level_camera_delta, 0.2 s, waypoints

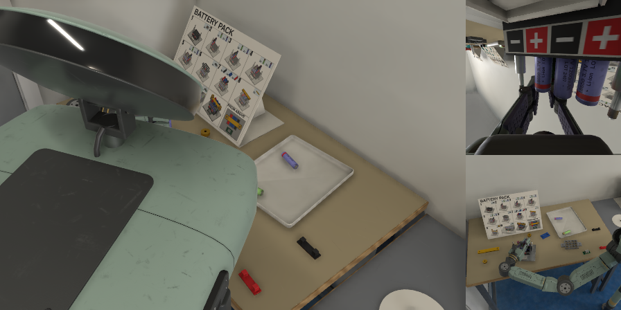R -199 826 1086, 100 4 -4, 3 2 100, 17. Base. Camera 925, 0 67 75, 100 0 0

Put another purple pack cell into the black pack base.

R499504500500500500483 B500500500
